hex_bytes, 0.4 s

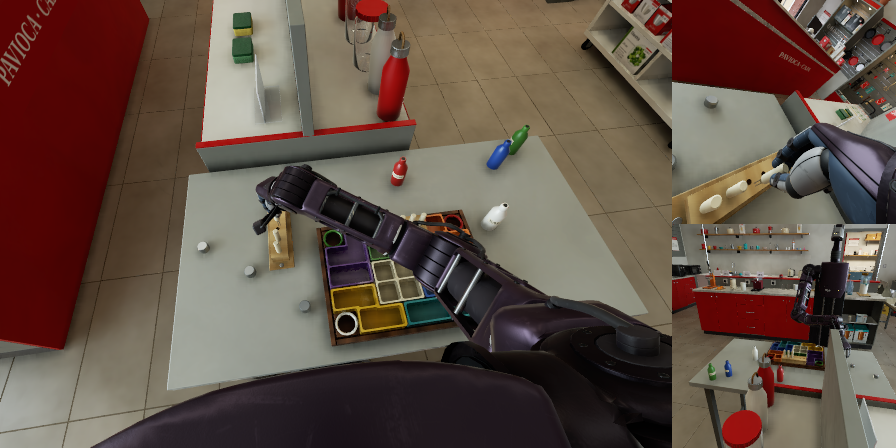R -135 583 354, 0 100 1, -63 0 77, 5, tips 13 31 105, 20 48 105, 6 49 105, -8 33 51, -17 33 45. Base. Camera 699, 0 88 48, 100 0 0

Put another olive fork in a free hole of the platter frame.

4384CB6A97BA809805FFF8008008008008008008008008007F580B7D87FD8077F4800800800
